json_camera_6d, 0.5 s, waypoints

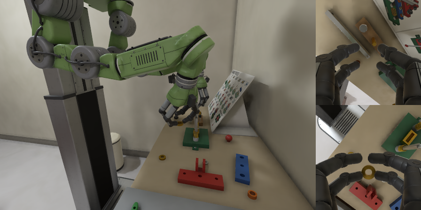R 67 54 516, -8 77 63, 91 -20 37, 7, tips 18 -16 128, 18 7 126, -18 18 131, -18 -18 131. L 218 -7 816, 5 96 28, 56 21 -80, 30, tips 19 23 146, 18 -23 147, -18 -23 146, -18 23 146. Base. Camera 345, -6 -96 -28
{"right": {"position": [0.067, 0.054, 0.516], "rotation": [-0.412, -0.602, 0.684, 0.908, -0.204, 0.367], "gripper": 0.007, "thumb": [0.018, -0.016, 0.128], "index": [0.018, 0.007, 0.126], "middle": [-0.018, 0.018, 0.131], "ring": [-0.018, -0.018, 0.131]}, "left": {"position": [0.218, -0.007, 0.816], "rotation": [0.827, -0.202, 0.525, 0.560, 0.207, -0.802], "gripper": 0.030, "thumb": [0.019, 0.023, 0.146], "index": [0.018, -0.023, 0.147], "middle": [-0.018, -0.023, 0.146], "ring": [-0.018, 0.023, 0.146]}, "base": [0.000, 0.000, 0.000]}

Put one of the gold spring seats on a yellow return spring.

{"right": {"position": [0.143, -0.007, 0.588], "rotation": [-0.404, -0.624, 0.669, 0.908, -0.183, 0.378], "gripper": 0.008, "thumb": [0.018, -0.016, 0.129], "index": [0.018, 0.007, 0.126], "middle": [-0.018, 0.007, 0.126], "ring": [-0.018, -0.008, 0.126]}, "left": {"position": [0.217, -0.008, 0.816], "rotation": [0.827, -0.201, 0.525, 0.560, 0.206, -0.803], "gripper": 0.030, "thumb": [0.019, 0.023, 0.146], "index": [0.018, -0.023, 0.147], "middle": [-0.018, -0.023, 0.147], "ring": [-0.018, 0.023, 0.147]}, "base": [0.000, 0.000, 0.000]}
